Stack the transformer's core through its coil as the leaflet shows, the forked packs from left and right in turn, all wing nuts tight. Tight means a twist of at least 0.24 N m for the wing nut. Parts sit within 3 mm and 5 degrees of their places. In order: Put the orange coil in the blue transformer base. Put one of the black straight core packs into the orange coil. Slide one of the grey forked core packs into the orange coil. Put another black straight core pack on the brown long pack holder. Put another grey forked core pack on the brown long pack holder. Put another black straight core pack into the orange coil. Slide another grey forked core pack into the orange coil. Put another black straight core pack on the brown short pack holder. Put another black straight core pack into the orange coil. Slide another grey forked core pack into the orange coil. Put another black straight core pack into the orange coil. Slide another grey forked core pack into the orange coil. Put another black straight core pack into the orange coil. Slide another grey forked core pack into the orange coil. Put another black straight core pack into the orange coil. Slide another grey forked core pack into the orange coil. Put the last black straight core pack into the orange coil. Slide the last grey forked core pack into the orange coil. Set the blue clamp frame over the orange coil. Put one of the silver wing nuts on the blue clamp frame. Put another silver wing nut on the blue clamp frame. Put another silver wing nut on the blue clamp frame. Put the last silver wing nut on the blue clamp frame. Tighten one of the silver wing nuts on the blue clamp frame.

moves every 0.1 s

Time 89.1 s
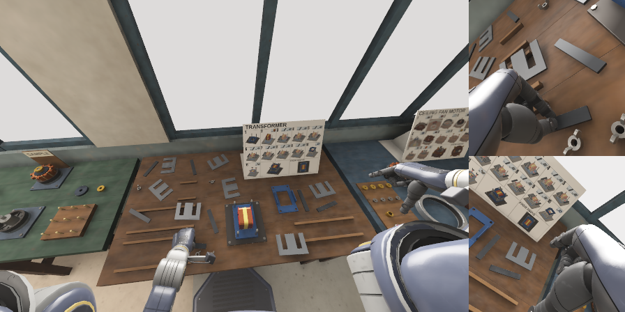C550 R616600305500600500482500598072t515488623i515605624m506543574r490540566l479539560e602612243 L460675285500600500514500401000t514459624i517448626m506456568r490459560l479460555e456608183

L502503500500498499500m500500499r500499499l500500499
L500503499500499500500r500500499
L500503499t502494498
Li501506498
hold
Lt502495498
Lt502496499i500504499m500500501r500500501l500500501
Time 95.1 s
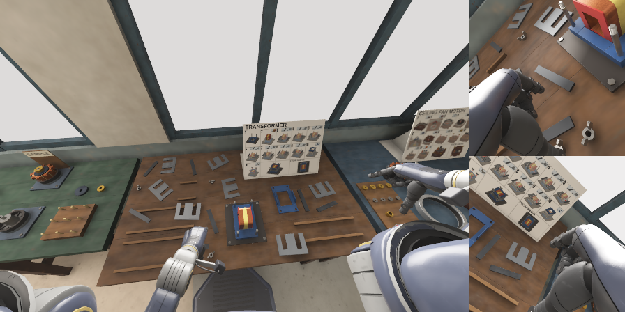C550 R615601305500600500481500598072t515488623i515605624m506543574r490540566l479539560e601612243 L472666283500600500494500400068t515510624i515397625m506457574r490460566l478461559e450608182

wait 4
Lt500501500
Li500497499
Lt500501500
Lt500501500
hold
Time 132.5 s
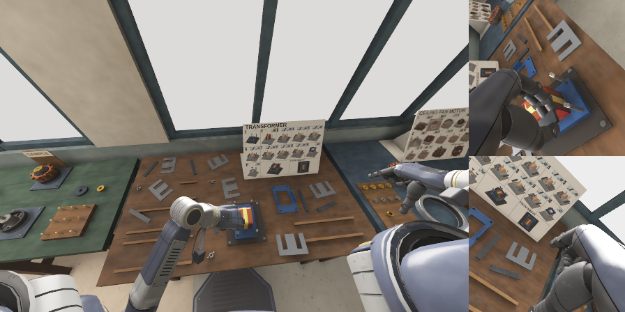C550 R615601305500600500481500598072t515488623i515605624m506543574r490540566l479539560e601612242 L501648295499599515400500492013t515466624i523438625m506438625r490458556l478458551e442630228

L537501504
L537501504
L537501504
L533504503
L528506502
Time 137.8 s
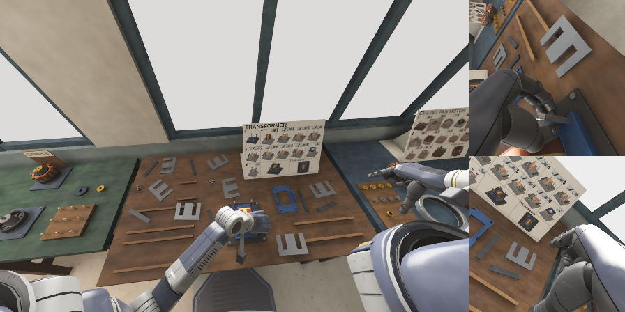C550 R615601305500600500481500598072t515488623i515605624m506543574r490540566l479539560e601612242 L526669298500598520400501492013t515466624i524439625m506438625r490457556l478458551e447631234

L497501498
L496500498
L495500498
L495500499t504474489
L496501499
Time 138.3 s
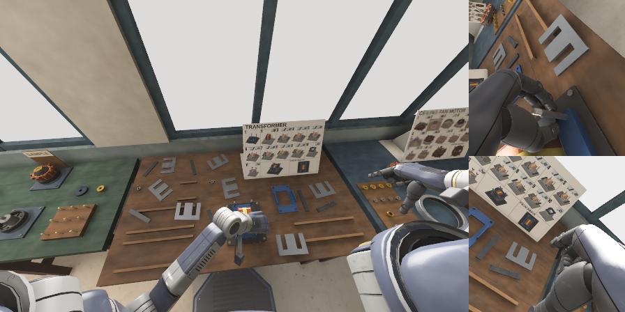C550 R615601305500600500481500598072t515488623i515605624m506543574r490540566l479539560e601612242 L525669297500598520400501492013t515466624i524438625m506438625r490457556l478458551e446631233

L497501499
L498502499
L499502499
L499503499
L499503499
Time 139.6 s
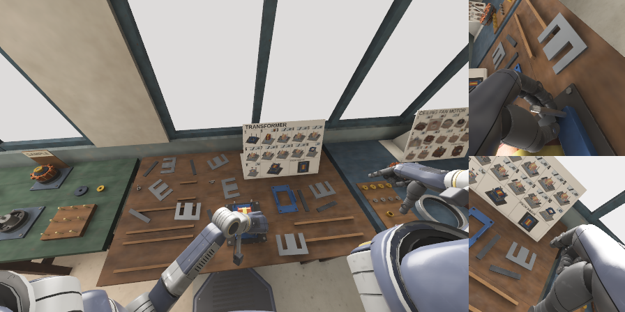C550 R615601305500600500481500598072t515488623i515605624m506543574r490540566l479539560e601612242 L524669297499598520400501492013t515466624i524438625m506438625r490457556l478458551e445631233

Lt500497500i500501500m500502500
Lt500501500i500499500m500499500
Lt500502500i500497500m500497500
Lt500503499i500496500m500496499
Lt500505499i500495500m500495499r500501502l500501501
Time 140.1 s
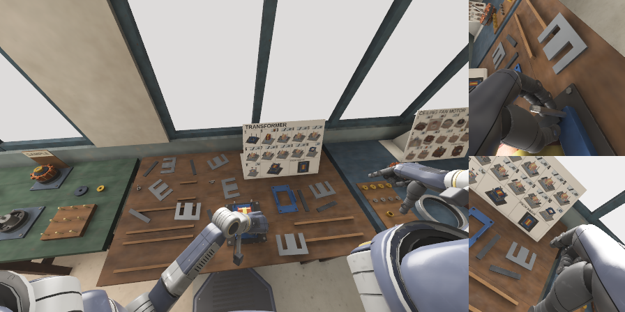C550 R615601305500600500481500598072t515488623i515605624m506543574r490540566l479539560e601612242 L524669297500598520400501492019t515469624i524435625m506435626r490457556l478458551e445631233

Lt500505500i500497500m500497500r500500504l500500503
Li500499500r500502508l500501504
Lr500502506l501503504
Lr500503508l501502505
hold
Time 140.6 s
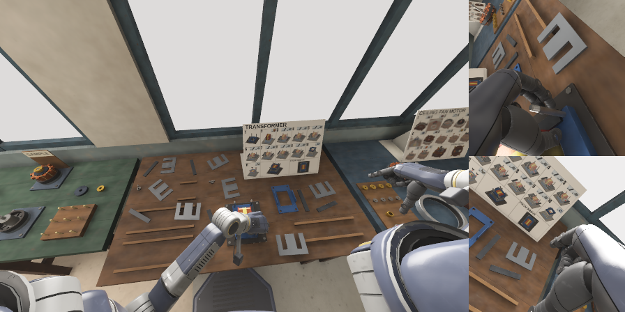C550 R615601305500600500481500598072t515488623i515605624m506543574r490540566l479539560e601612242 L524670297499598520400501492027t515474624i524432625m506432626r490460564l479461556e445631233

Lr500500502
Ll500500502
hold
hold
L500498499
L501494498
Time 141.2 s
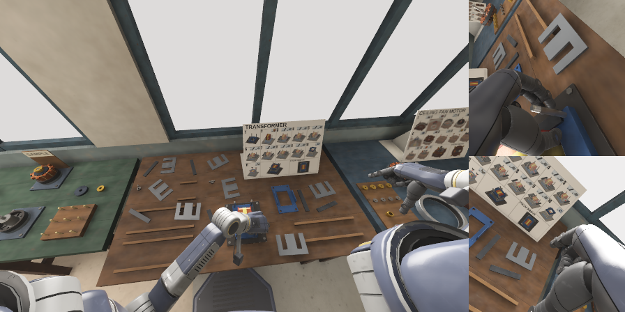C550 R615601305500600500481500598072t515488623i515605624m506543574r490540566l479539560e601612242 L524669297500598520400501492027t515474624i524432625m506432626r490460566l479461560e445631233

L502490498
L503488498
L504484498
L503480498
L501477499
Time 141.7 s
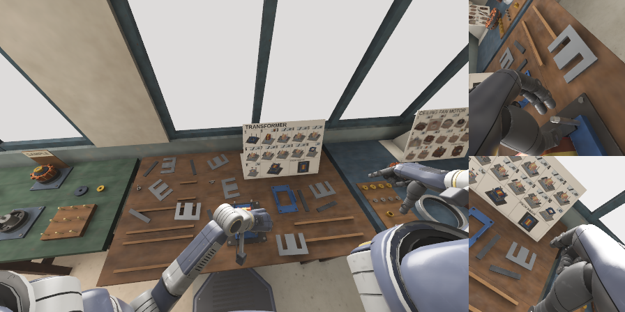C550 R615601305500600500481500598072t515488623i515605624m506543574r490540566l479539560e601612242 L526660297500598520400501492027t515474624i524432625m506432626r490460566l479461560e447631235

L500477500
L500480500
L499484500
L499491500
L499498499
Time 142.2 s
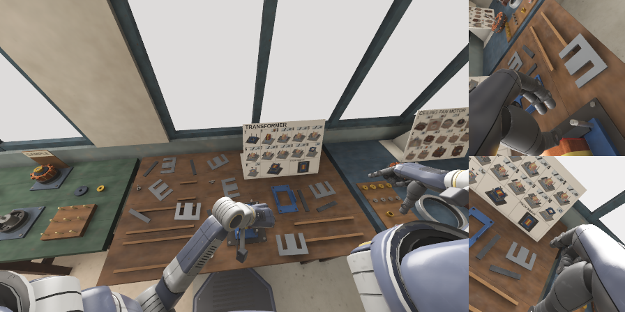C550 R615601305500600500481500598072t515488623i515605624m506543574r490540566l479539560e601612242 L526651297500598520400501492027t515474624i524432625m506432626r490460566l479461560e450631237

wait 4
Lt500504501i500494502m500504497
Lt499515502i497482503m499517486
Lt500528501i495473501m499525467
Lt500531498i492470497m500519457
Lt501524497i494480496m501505469
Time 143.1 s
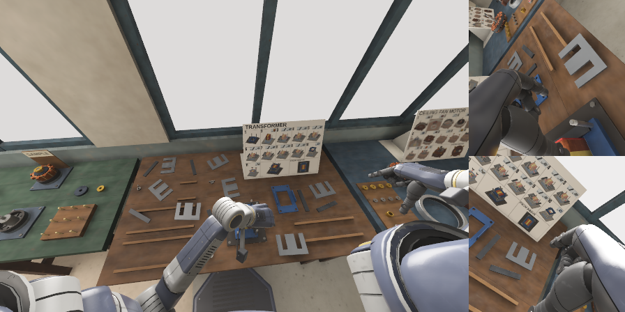C550 R615601305500600500481500598072t515488623i515605624m506543574r490540566l479539560e601612242 L526651297500598520400501492060t515504625i518400626m505457585r490460566l479461560e450631237

Lm501501485
Lm500500494
Lm500501496
L498500499500499500500t500497501i500504501
L490499500499492499500t499489501i499511501
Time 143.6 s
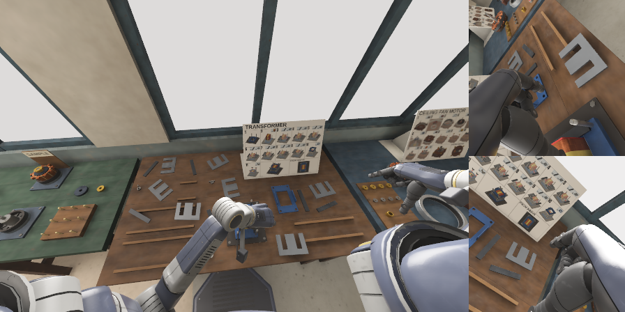C550 R615601305500600500481500598072t515488623i515605624m506543574r490540566l479539560e601612242 L525651297499598520401501489068t515511624i516398625m506457575r490460566l479461560e450631237

L482499500497485498500i499512501
L478498501497483498500t500487500i500513500
L477498501497482498500t500489500i500510500
L478498501497482498500t500494500i500505500
L478497501497482498500
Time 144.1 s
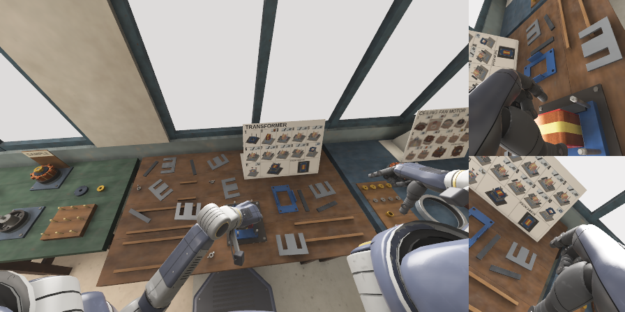C550 R615601305500600500481500598072t515488623i515605624m506543574r490540566l479539560e602612242 L514649298498599513410504457043t515494624i515414625m506457575r490460566l479461560e443630231

L478497501496482498500t500492500i500508500m500500498r500500499l500500499
L479497501496482499500t500497500i500502500m500500499r499500500l501500500
L478497501497482499500t501492500i501509500m500500499r500500499l500500499
L478497501497482498500t500501500i500497500m500500501r500500501l501500500
L477498502497482498500
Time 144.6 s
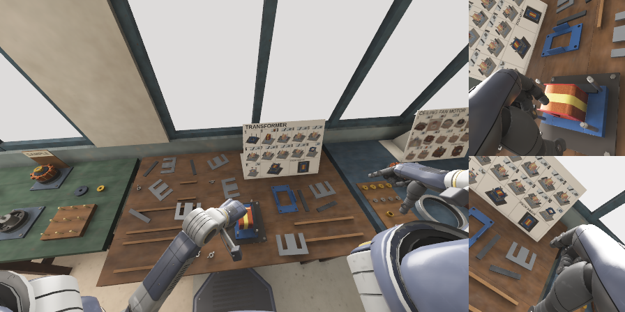C550 R615601305500600500481500598072t515488623i515605624m506543574r490540566l479539560e601612242 L502647299499600505430503429035t515488624i515419625m506457574r490460566l479461559e438629226

L477498501497482499500l500500501
L478497501497482499500
L478498501497483498500t500496500i500504500
L480500501498483497500t500495500i500505500r500500499
L483503501499482497500t500495500i500505500
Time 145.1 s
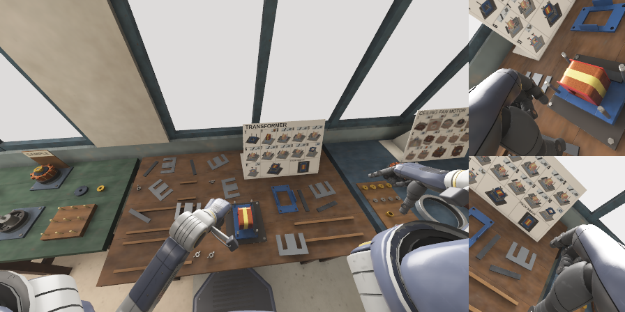C550 R615601305500600500481500598072t515488623i515605624m506543574r490540566l479539560e601612242 L491646300502600500458501409033t515487624i515420625m506457574r490460566l478461560e434628221

L484504502500482497500t500496500i500505500
L484504503501482497500t500497500i500505500
L484504503501482497500t500497500
L484504503501482497500i500503500e494498496
L484504504501482497500t501489498i501511498m500500498r500500498l501500498e495498498
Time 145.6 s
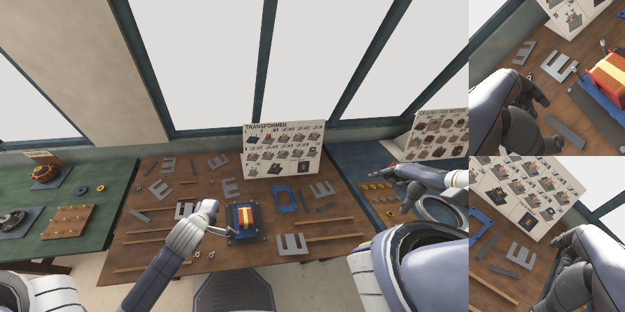C550 R616601305500600500482500598072t515488623i515605624m506543574r490540566l479539560e602612242 L483648302508600503492504400026t515482624i515426625m506457574r490460566l478461560e431626217

L484504503500482497500t500497500i500503500m500499500r500500501l500500499
L484504503500482497500t500501500i500498500r500500501
L484505503501482497500t500504501m500500501r500500501l500500501
L484505502501482497500
L483506502501482497500
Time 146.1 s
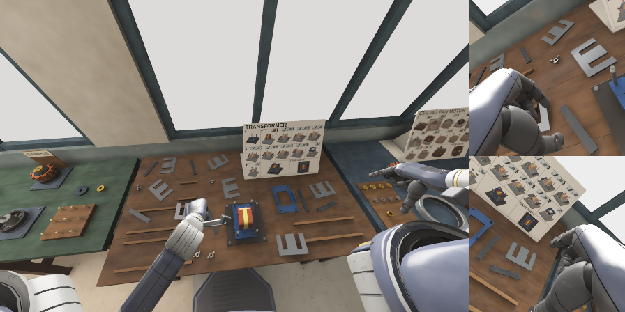C550 R616600305500600500481500598072t515488623i515605624m506543574r490540566l479539560e602612243 L475649304512599508526504404025t515481624i515426625m506457574r490460566l479461560e430625215

L484506502500482497500
L484504503500482496500
L485503503501482496500
L485504503501482497500
L485506502500482497500
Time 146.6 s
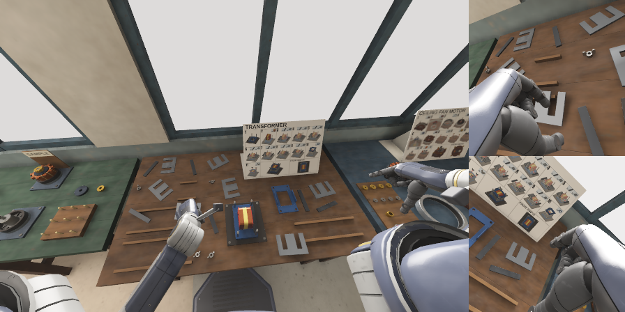C550 R616600305500600500481500598072t515488623i515605624m506543574r490540566l479539560e602612243 L466651306515598513558502419025t515481625i515426625m506457574r490460566l479461560e433626214

L484507502501482497500
L485509503502482497500
L486512504503482498500
L487512504504483498500
L489513504505483498500
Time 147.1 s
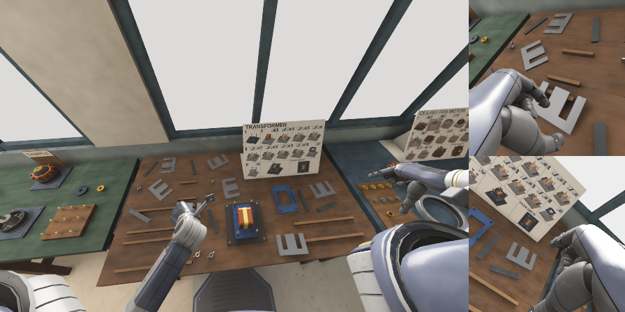C550 R616600305500600500482500598072t515488623i515605624m506543574r490540566l479539560e602612242 L459655309514596523582502443025t515481625i515426625m506457574r490460566l479461560e435627215

L489514504505482499500
L488515504505482499500
L488516504505483498500
L488516504505483498500
L488514504505482499500
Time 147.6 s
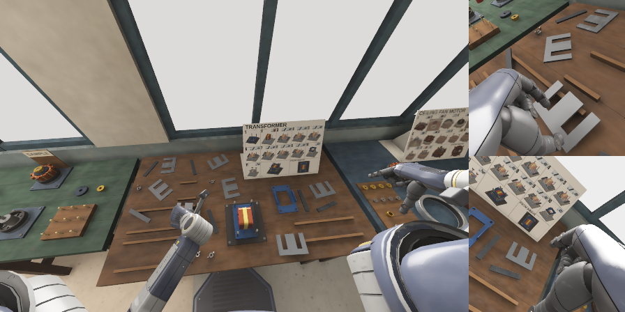C550 R615601305500600500481500598072t515488623i515605624m506543574r490540566l479539560e602612242 L453663312507593536596503473025t515481625i515426625m506457574r490460566l479461560e438628218

L489514505505482499500
L490515505505483499500
L491514504505484499500
L494508502503490499500
L497503500
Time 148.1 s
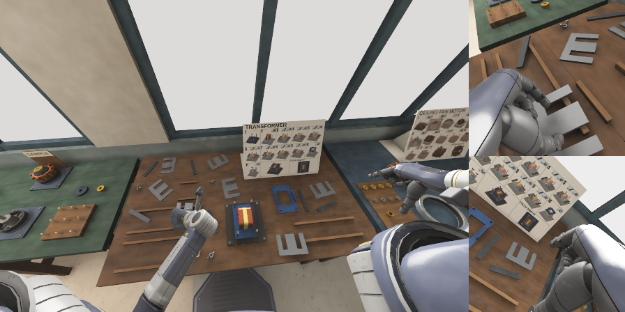C550 R615601305500600500481500598072t515488623i515605624m506543574r490540566l479539560e602612242 L448668315498590543600503499025t515481625i515426625m506457574r490460566l479461560e441629223

hold
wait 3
L499502500
L499503501
L499505502
L499506502
